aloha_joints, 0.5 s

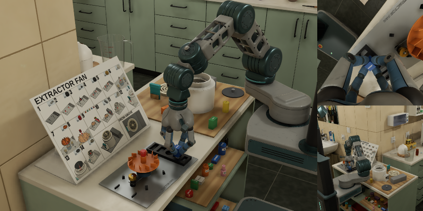R joints 30 -103 35 90 0 55 77, 337 332 52, 0 0 -100, 100 -8 0, 16, tips 0 -17 157, 17 0 157, 0 18 157, -18 0 156. Torso joints 521. Base. Camera -175 1287 797, 46 -75 -47, -86 -51 -1
[0.527, -1.792, 0.610, 1.568, 0.009, 0.963, 1.338, 0.10, 0.000, -0.017, 0.157, 0.017, 0.000, 0.157, 0.000, 0.018, 0.157, -0.018, 0.000, 0.156, 0.521, 0.000, 0.000, 0.000]

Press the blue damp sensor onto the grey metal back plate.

[0.529, -1.795, 0.610, 1.571, 0.008, 0.959, 1.339, 0.01, 0.000, -0.002, 0.149, -0.006, 0.001, 0.143, 0.000, -0.006, 0.143, 0.003, 0.001, 0.144, 0.521, 0.000, 0.000, -0.001]
